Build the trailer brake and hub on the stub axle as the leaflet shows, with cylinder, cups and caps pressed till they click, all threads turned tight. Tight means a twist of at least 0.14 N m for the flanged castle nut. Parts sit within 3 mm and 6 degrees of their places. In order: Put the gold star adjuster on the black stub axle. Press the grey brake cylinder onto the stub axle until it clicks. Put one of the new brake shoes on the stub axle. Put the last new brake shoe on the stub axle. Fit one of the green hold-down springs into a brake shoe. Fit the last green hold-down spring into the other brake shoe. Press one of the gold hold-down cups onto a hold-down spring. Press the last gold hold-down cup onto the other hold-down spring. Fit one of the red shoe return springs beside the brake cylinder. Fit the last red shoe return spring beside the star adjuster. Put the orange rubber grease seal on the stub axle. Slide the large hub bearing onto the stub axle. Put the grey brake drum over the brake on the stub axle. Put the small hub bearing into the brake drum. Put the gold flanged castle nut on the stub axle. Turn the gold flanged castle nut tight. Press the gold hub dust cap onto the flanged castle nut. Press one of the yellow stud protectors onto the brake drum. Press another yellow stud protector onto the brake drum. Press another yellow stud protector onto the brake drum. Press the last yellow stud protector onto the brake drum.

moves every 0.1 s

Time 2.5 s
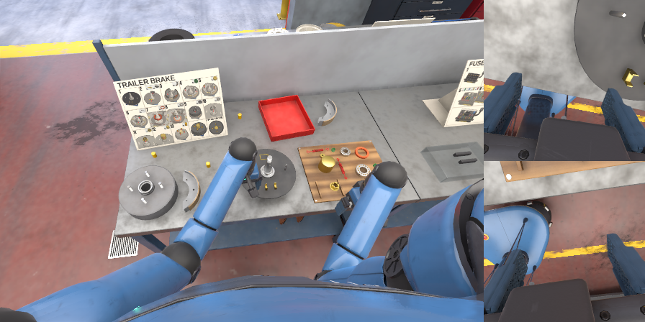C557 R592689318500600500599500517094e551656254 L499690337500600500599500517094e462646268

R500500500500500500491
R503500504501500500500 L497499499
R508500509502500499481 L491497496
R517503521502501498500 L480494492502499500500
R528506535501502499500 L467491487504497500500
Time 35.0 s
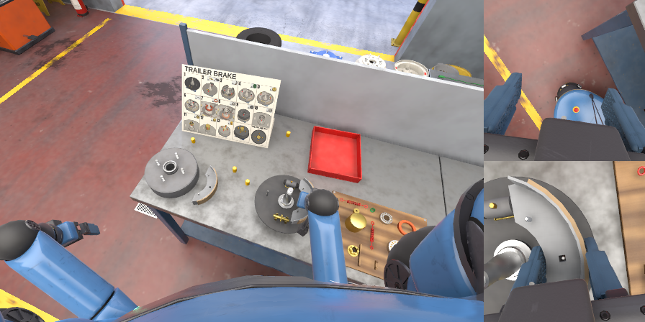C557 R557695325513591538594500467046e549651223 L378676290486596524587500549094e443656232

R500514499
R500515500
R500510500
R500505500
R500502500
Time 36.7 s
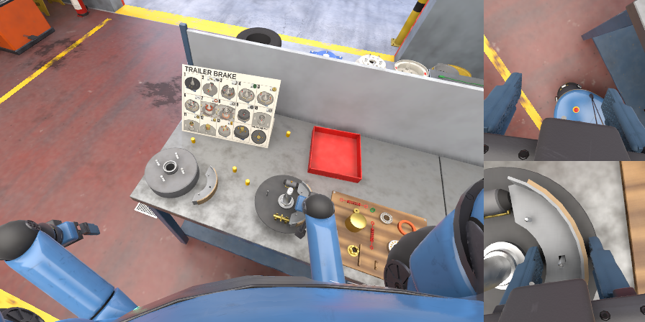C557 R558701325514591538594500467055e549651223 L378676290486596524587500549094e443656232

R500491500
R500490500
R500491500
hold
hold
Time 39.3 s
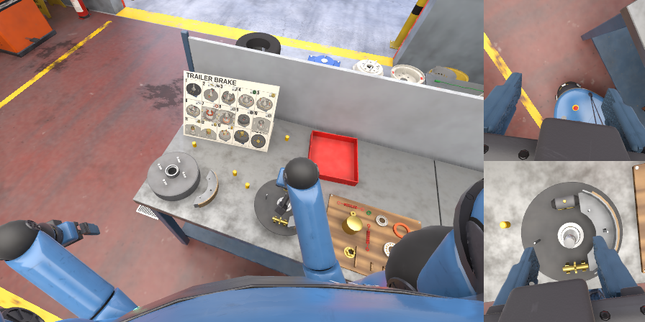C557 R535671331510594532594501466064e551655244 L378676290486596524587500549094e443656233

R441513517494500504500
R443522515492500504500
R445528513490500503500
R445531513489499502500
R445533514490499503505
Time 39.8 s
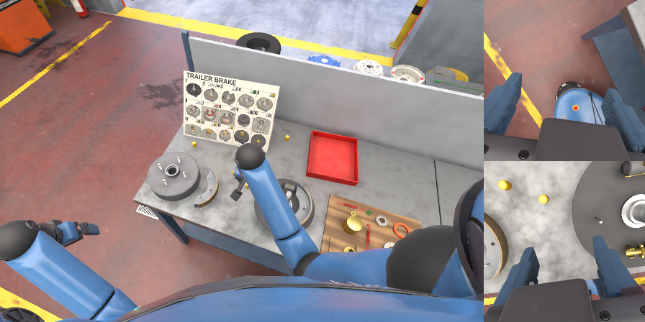C557 R504685340506599515594499466064e541654264 L378676290486596524587500549094e443656233

R446533514492500503500
R446532514493500503500
R447531513493500504500
R450529512493500504500
R457525511495500503497
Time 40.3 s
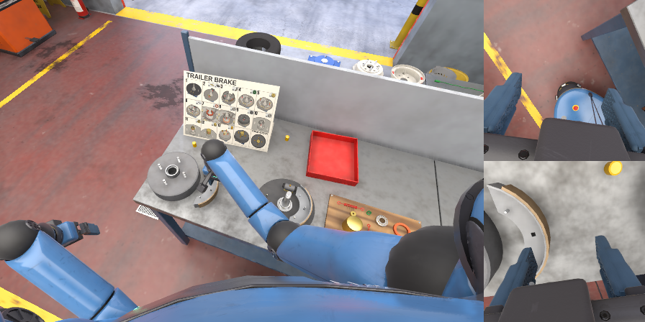C557 R477702347502600502594499466069e526647281 L378676290486596524587500549094e443656232

R464521510
R475515507499500502500
R486508503
R494503501
hold
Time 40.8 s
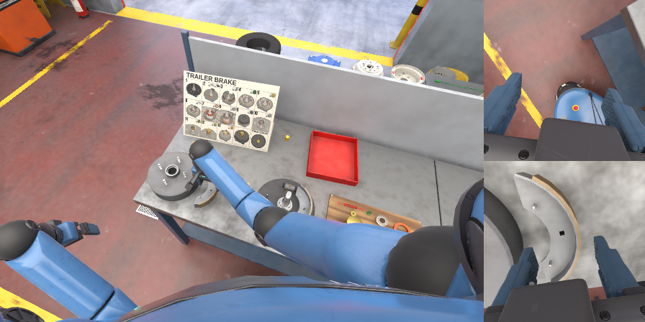C557 R467708350500600500594500466066e518641288 L378676290486596524587500549094e443656232

hold
hold
hold
hold
R500511501
R500522501500501499500
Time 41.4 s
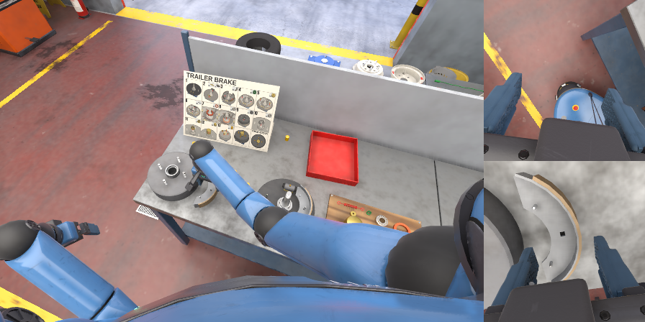C557 R467710350500600500594500466066e518641289 L378676290486596524587500549094e443656233

R500529501
R500532501
R500524500
R500514500
hold
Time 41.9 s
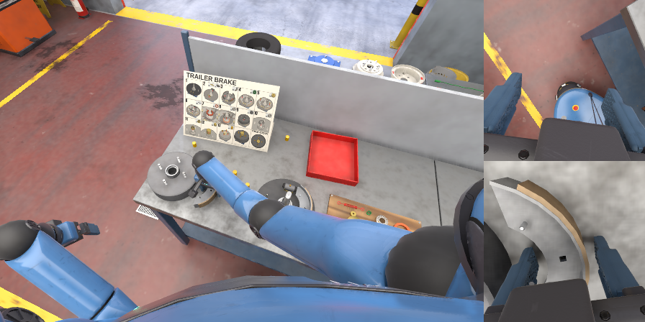C557 R467723350501600500594499465066e515638292 L378676290486596524587500549094e443656232

R500501499
hold
R500500500500500500464
hold
hold
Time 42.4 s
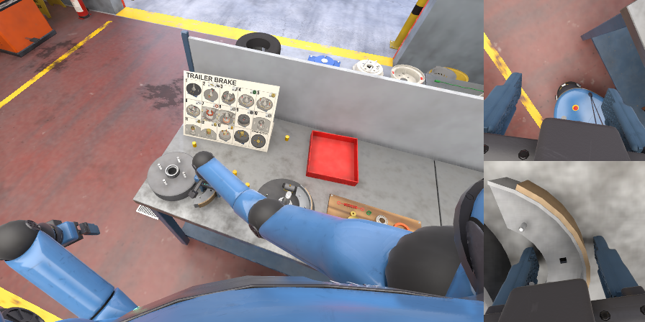C557 R467724350501600500594500465058e515638292 L378676290486596524587500549094e443656233

hold
hold
hold
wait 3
R501500499
hold
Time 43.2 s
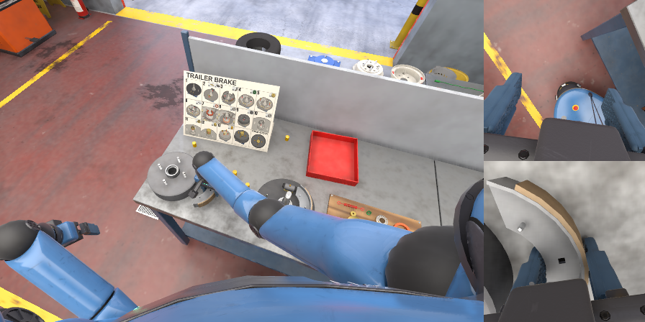C557 R467724350500600500594500465046e515638292 L378676290486596524587500549094e443656232

hold
R500500499
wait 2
R502495499500498500500
R504490498500495500500
R510482498500487500500
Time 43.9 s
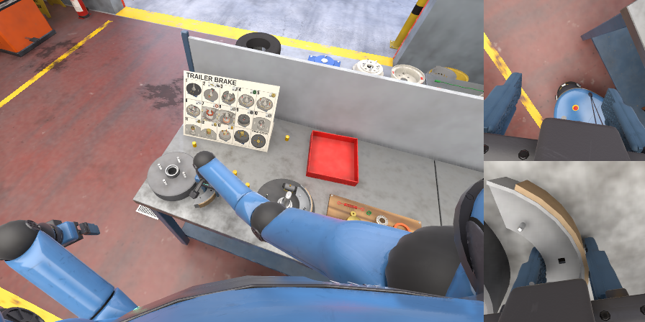C557 R468722349500600500595500469046e517640290 L378676290486596524587500549094e443656232

R517478496500477500500
R522478495500466500500
R524480494500459500500
R525481494500456500500
R525482495500456500500
